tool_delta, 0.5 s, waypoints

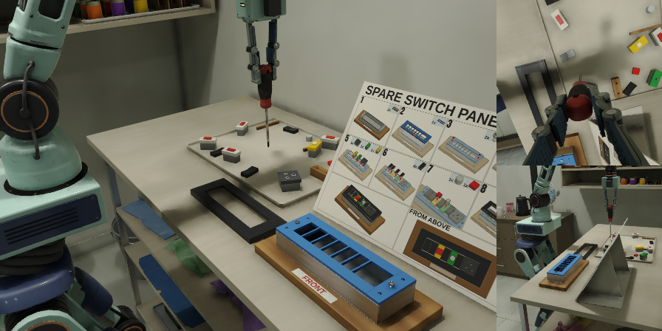R 21 268 1037, 0 100 1, 82 0 57, 31. Base. Camera 545, -2 44 90, 100 6 0

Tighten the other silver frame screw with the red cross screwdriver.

R317433498500499506491 B500500500
